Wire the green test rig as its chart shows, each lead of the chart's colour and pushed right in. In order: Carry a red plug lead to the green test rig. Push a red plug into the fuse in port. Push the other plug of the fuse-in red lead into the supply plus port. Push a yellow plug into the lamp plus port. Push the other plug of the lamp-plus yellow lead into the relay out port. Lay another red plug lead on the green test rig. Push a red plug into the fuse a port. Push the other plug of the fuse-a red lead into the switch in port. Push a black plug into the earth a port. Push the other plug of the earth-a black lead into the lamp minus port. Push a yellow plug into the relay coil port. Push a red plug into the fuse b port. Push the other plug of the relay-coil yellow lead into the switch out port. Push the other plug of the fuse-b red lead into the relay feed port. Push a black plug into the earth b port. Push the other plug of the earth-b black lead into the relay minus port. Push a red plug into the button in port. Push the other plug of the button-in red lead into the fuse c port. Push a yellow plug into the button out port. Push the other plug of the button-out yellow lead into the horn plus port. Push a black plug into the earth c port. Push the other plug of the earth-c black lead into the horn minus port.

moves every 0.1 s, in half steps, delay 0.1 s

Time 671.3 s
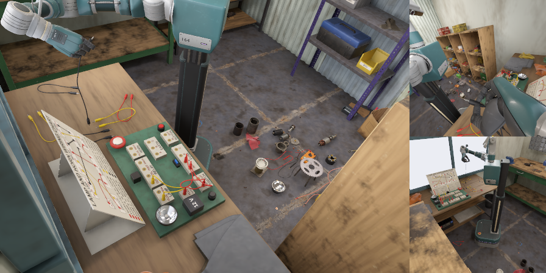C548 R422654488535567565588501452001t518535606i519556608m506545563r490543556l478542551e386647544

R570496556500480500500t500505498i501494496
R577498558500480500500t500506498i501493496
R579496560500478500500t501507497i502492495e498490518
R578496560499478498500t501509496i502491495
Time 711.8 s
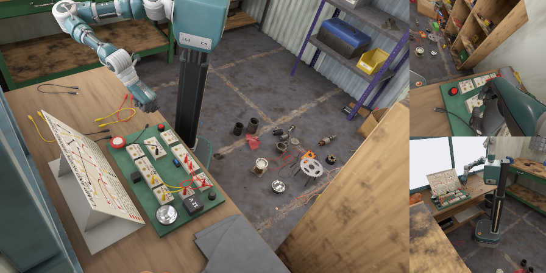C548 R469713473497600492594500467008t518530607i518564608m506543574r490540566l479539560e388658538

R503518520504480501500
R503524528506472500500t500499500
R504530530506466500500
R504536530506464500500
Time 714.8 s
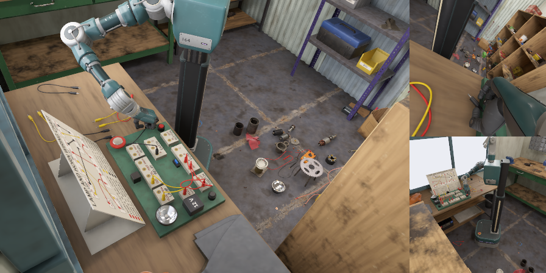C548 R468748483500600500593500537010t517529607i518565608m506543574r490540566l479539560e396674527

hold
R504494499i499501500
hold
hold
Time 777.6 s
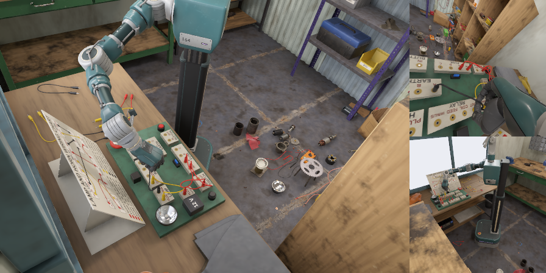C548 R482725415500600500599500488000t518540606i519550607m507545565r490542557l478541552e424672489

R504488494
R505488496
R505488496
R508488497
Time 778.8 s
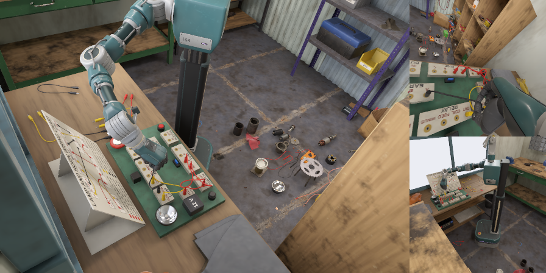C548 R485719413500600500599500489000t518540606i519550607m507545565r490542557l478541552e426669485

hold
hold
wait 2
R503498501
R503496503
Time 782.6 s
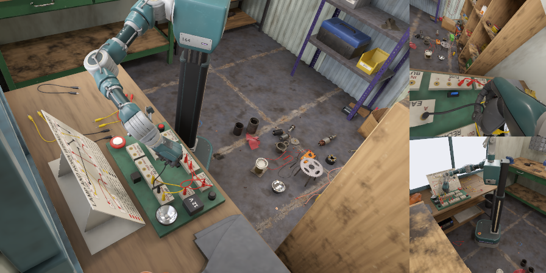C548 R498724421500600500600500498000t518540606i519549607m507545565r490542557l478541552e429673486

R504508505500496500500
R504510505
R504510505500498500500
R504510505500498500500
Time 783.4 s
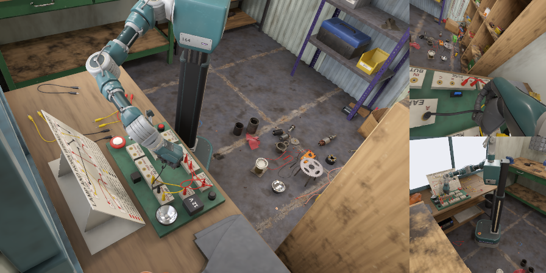C548 R499729422501600500600499502000t518540606i519549607m507545565r490542557l478541552e430676486

R503512503498496501500
R503510501
R503506501
hold
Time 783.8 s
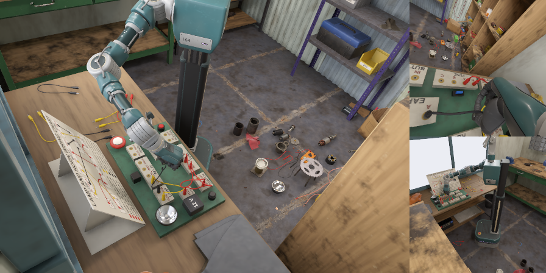C548 R499731423501600500600500504000t518540606i519549607m507545565r490542557l478541552e431677486

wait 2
R503496501t501501502i500500502m500500501r500500501
R505494502t500488512i497516513m500501503r500498503l500500502
R507492502t498470517i495535517m500499507r500498506l500499503
R507492502t500466514i497537513m500499504r500499504l501497504
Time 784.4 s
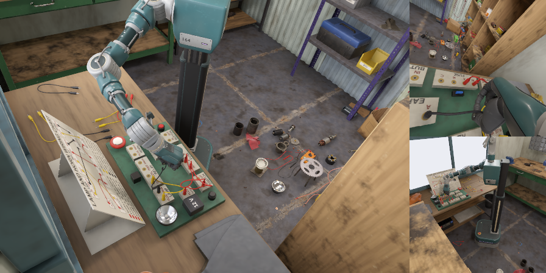C548 R500731423501600500600500504000t518537611i519553613m507545566r490541558l478541553e431677486

R508492504t498475506i499525504m500500505r500500503l501498504
R508494504m500500504r500500502e502492495
R508494504t498496500r500500502
R507494502r500500502l500500501
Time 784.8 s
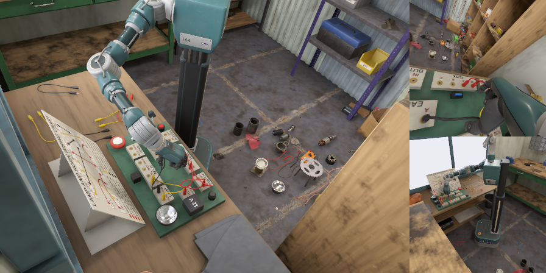C548 R501730423500600500600500504049t516503625i515591625m507544573r490540564l479538558e431676486

R507494502r500500502l500500501
R507492502
R507492502l500501501
R506492500
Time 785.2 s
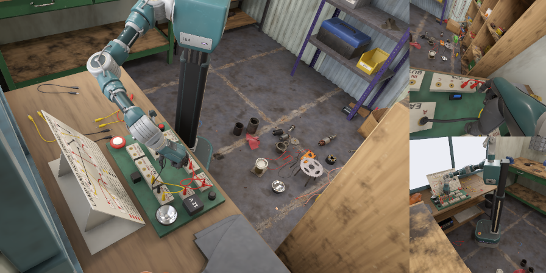C548 R502728423500600500600500504051t515502625i515591625m507544574r490540566l479538559e431675486

R504490501
R503486501
R501478502
R498470501
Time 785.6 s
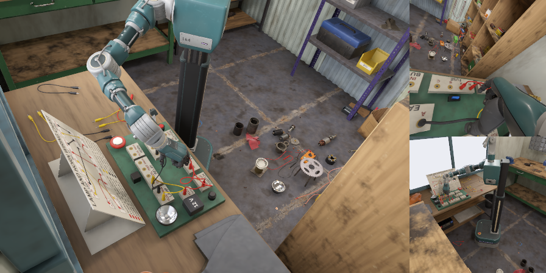C548 R502726423500600500600500504051t515502625i515591625m507544574r490540566l479539560e431674485

R499466503
R498466505503500501500
R494466508
R493468511503498501500
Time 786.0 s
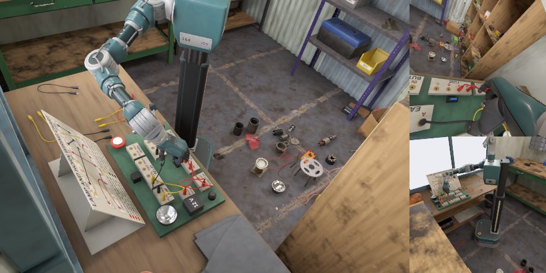C548 R501720423500600500600500504051t515502625i515592625m507544574r490540566l479539560e430672485

R491468516503498501500
R489468517504500501500
R487470519
R487474523
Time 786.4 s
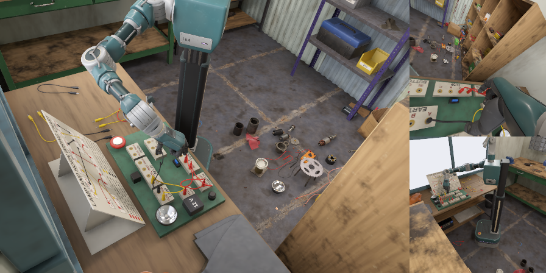C548 R499714426500600502600500505051t515502625i515592625m507544574r490540566l479539560e427669485

R486474528503500501500e474486511
R485472530504500501500
R483476531
R482482529
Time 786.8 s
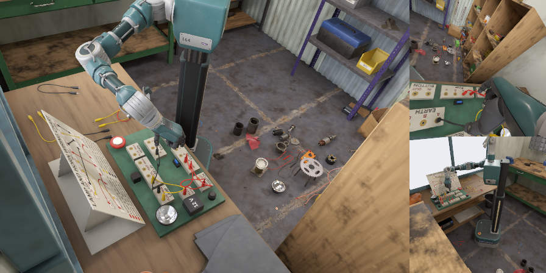C548 R496708431500600504600500504051t515502625i515592625m507544574r490540566l479539560e422667488

R485488524503500501500
R491492518
R498496511
hold
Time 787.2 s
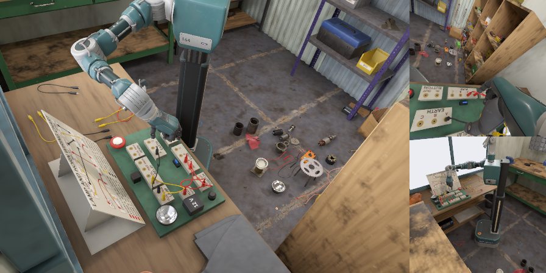C548 R492705436499600505600501504051t515502625i515592625m507544574r490540566l479539560e417666491

hold
hold
hold
Re506512500
Re516536503
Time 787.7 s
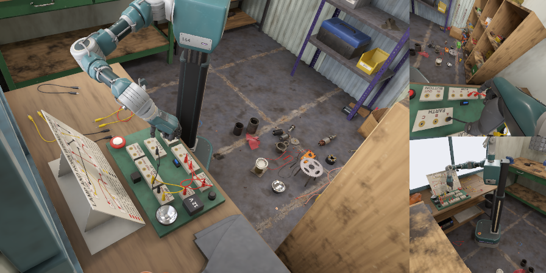C548 R492705436499600505600501504051t515502625i515592625m507544574r490540566l479539560e417667491

Re525556506
Re534562505
Re538562506
Re544560504
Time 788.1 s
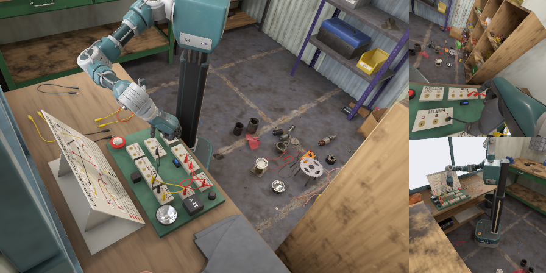C548 R492705436499600505600500504051t515502625i515592625m507544574r490540566l479539560e421675492

Re548558505
Re554554505
Re558550503
Re562546502
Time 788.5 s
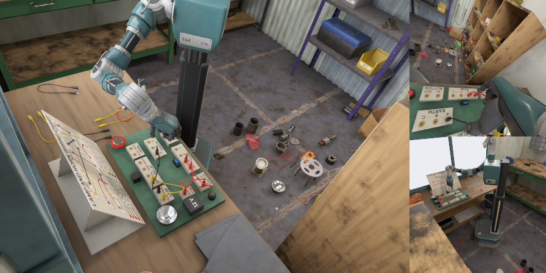C548 R492705436500600505600500504051t515502625i515592625m507544574r490540566l479539560e431688494

Re564542501
Rt500502500i500495496e559534501
R502498506498504501500t501505496i500490487
R501498510498512501500t501510489i501488483e495508510
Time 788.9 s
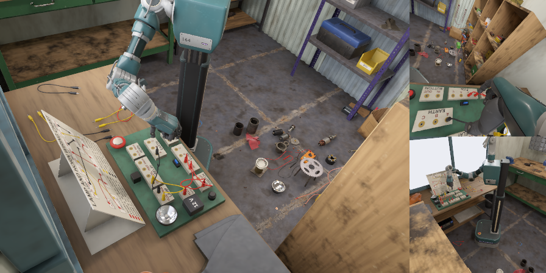C548 R492705436500600505600500504047t515503624i515587623m507544574r490540566l479539560e443697495

R499496515499522503500t501511483i501490488e473504520
R501498521497530503500t500509486i501490495
R503496527497534503500t500510492i501490499
R501496529496536501500t501510498i501495500
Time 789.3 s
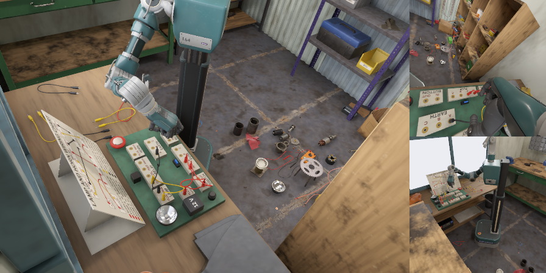C548 R492705440499600504599502484024t516518607i517571608m507544574r490540566l479539560e440700501

R497496528496538501500t502511500i501495500
R497498528497538503500t500502500i500499499
R497498528497538503500t499497499i500496499m500500498r500500498l500500498
R496500527495538504500t499497499i500497500m500499500r500501500l500499500
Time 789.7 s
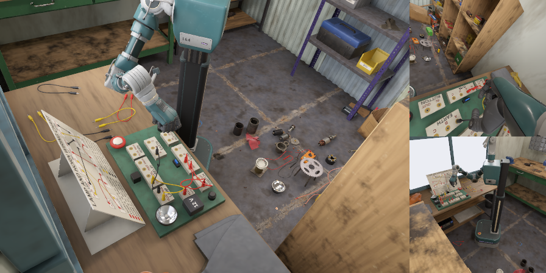C548 R491704445498600502592502461015t517526607i517567607m507544574r490540566l479539560e438704506

R494500525495538504500t500503500m500500501r500500501
R494500525496538501500t501504500r500500501l500500501
R494498525496538501500t501504500
R491498524497538503500t500500499i500499500
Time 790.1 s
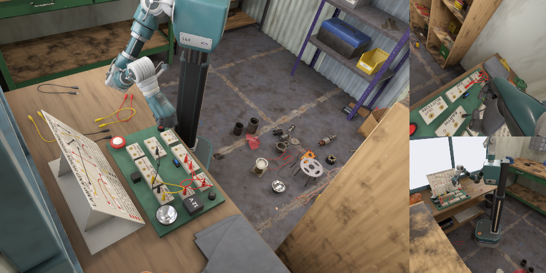C548 R489704450497600499578502437012t517527606i518564608m507544574r490540566l479539560e437708514

R491498524497538503500t500502499i500497499m500500498r500500498l500500498
R491498522497538503500t500499500i500499500m499500500r500500499l501500500
R491498522497538503500t500503500i500498499m500500499r500500499l501500499
R490500520495538504500t501502501i500502501m500500501r500500501l500500501
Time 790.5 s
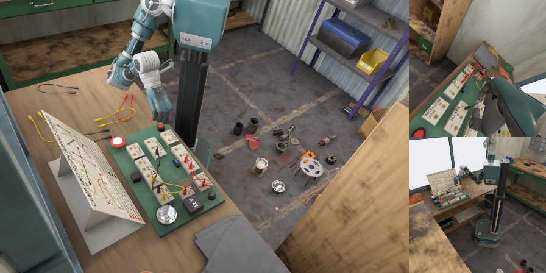C548 R486704455495600498555501417010t517528606i518563607m506544574r490540565l479539559e437711521

R487500519495536504500i500502500
R485498518497536503500
R485498518498538501500
R485500518499538496500
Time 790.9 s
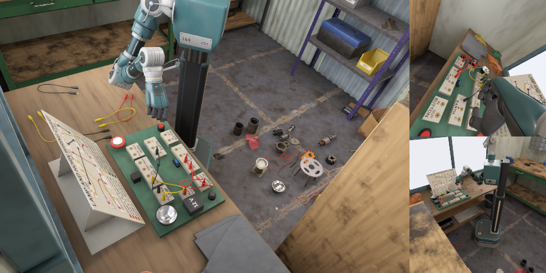C548 R483704458493600497534499406009t518530607i518564607m506544574r490540566l478539560e438713524

R482502517499538496500e515516520
R478502516499538496500
R478502516499538496500
R478502516499538496500
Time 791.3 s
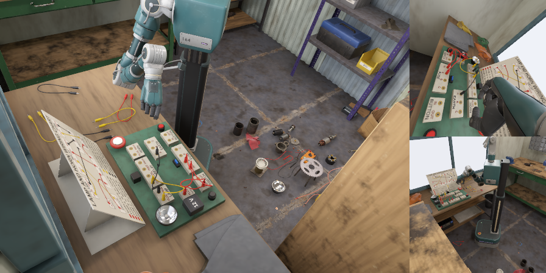C548 R479704461495600497508498400009t518530607i518564607m506544574r490540566l478539560e441716528

R480504515499538496500
R479506513499538496500
R479508513499538496500
R477508514499538496500e527514524
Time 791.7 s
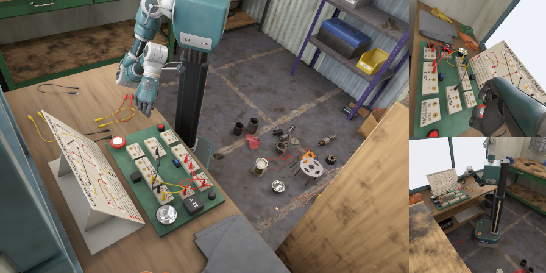C548 R474705464498600497480497402009t518530607i518564607m506544574r490540566l478539560e443718531

R478508516499536496500e582530536
R477508518499538496500e600532538
R477510520499538496500e583522533
R474510517499538496500e554512528
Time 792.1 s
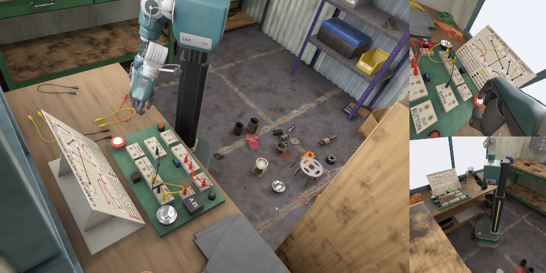C548 R469707467501600496455497411009t518530607i518564607m506544574r490540566l478539560e456723538

R470510517499538496500
R470510517499538496500e531504521
R470510519499538498500e534504520
R475510519499538496500
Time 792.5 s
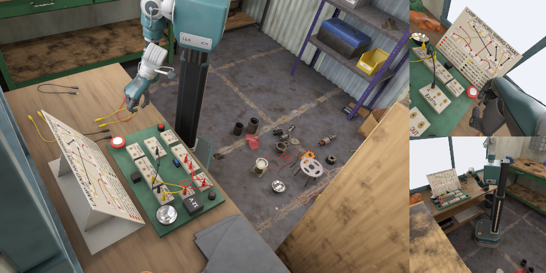C548 R463709470504600494432499426009t518530607i518564607m506544574r490540566l478539560e465724543

R475512519497538497500
R472514518497538497500
R469514519493538498500
R464512519491536499500
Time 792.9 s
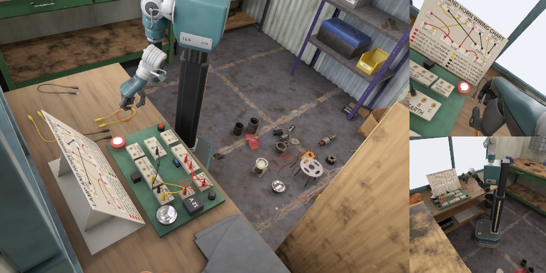C548 R457712474505600491415500447009t518530607i518564607m506544574r490540566l478539560e471725547

R460510520489536499500
R456512519487536500500
R452516521488536502500
R450518519488536502500
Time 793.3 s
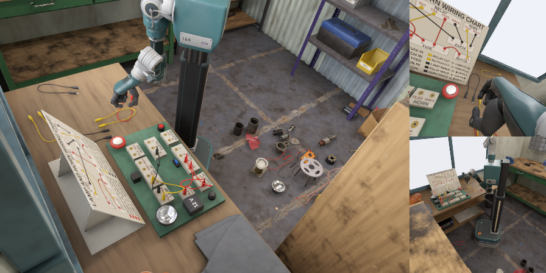C548 R448715477502598482404497471009t518530607i518564607m506544574r490540566l478539560e474725553

R449520517487538500500
R452522514487538500500
R452526514487536500500
R453528512488536502500
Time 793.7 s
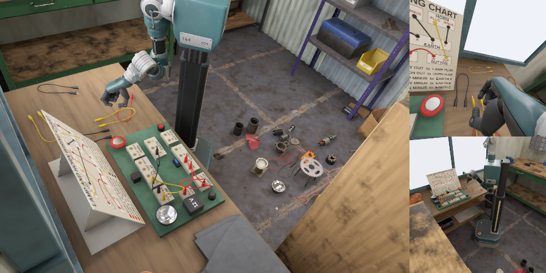C548 R437719480497597474400496498009t518530607i518564607m506544574r490540566l478539560e477725558

R456530513487536500500
R462530513489536499500e515500506
R468532513489536499500
R476536510487538500500e518498502
